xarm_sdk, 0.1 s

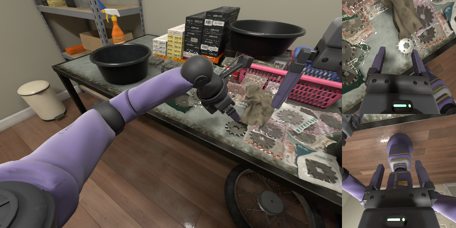R 376 -33 213, 0 0 -100, 0 -100 0, 68. L 503 74 67, 52 -42 -74, -63 -78 0, 57. Camera 163 47 329, 61 41 -68, 55 -83 0
right.set_servo_cartesian([375.9, -32.8, 213.1, 179.9, 0.1, -0.1])
right.set_gripper_position(850)
left.set_servo_cartesian([503.3, 73.7, 67.4, -179.7, -41.9, -39.3])
left.set_gripper_position(713)

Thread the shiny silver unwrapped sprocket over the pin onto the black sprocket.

right.set_servo_cartesian([376.0, -32.9, 213.1, 180.0, 0.0, -0.1])
left.set_servo_cartesian([499.7, 55.4, 55.6, -180.4, -41.7, -42.3])
